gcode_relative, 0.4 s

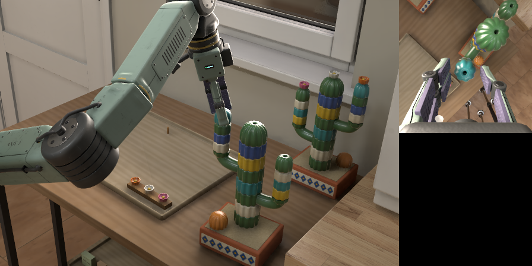R 622 -337 312, 18 -19 -96, -73 -69 0, 49. Base. Camera -208 -955 860, 67 54 -50, 64 -77 3

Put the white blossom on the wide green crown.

G91 G1 X-21.6 Y45.8 Z-0.7 A0.0 B-0.1 C-10.1 S39.0
